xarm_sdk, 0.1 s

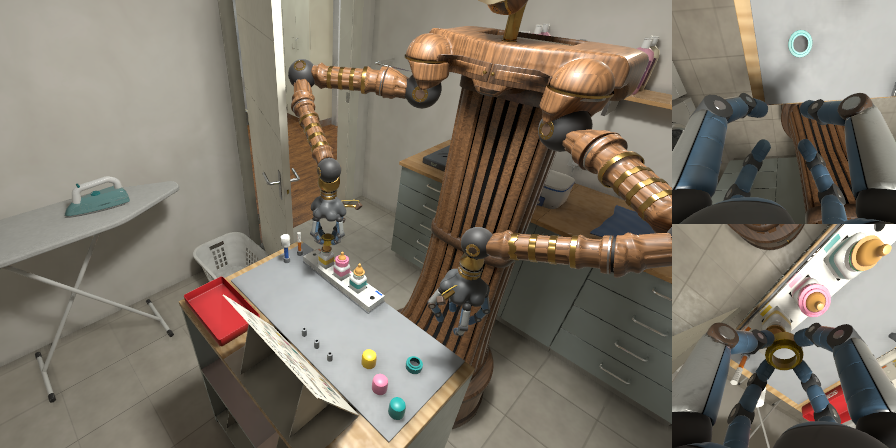R 467 -308 191, 1 0 -100, 100 2 1, 43, tips 0 -31 178, 32 0 179, 0 32 178, -31 0 179. L 447 243 193, 0 0 -100, 66 -75 0, 65, tips 0 42 179, 42 0 179, 0 -42 179, -42 0 179. Base. Camera 1236 554 1058, -56 -60 -57, -74 67 2
right.set_servo_cartesian([466.6, -308.4, 191.4, 179.4, -0.2, 91.0])
right.set_gripper_position(188)
right.move_thumb(0.0, -31.2, 178.2)
right.move_index(31.6, -0.2, 178.6)
right.move_middle(-0.2, 31.7, 178.2)
right.move_ring(-31.2, -0.4, 178.6)
left.set_servo_cartesian([446.8, 242.8, 193.4, 180.0, 0.0, 41.2])
left.set_gripper_position(282)
left.move_thumb(0.0, 42.3, 178.7)
left.move_index(42.1, 0.0, 178.6)
left.move_middle(-0.4, -42.2, 178.7)
left.move_ring(-42.4, 0.4, 178.6)
base.move(0.0, 0.0, 0.0)

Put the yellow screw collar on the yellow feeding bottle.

right.set_servo_cartesian([457.5, -324.7, 166.8, 180.1, -0.1, 108.5])
right.set_gripper_position(125)
right.move_thumb(0.0, -17.0, 171.3)
right.move_index(9.6, 0.0, 167.9)
right.move_middle(0.0, 11.1, 167.8)
right.move_ring(-9.4, 0.6, 167.7)
left.set_servo_cartesian([446.8, 242.4, 193.6, 179.9, 0.0, 41.3])
left.set_gripper_position(283)
left.move_thumb(0.0, 41.5, 178.7)
left.move_index(42.2, 0.0, 178.6)
left.move_middle(-0.4, -42.3, 178.6)
left.move_ring(-41.7, 0.4, 178.7)
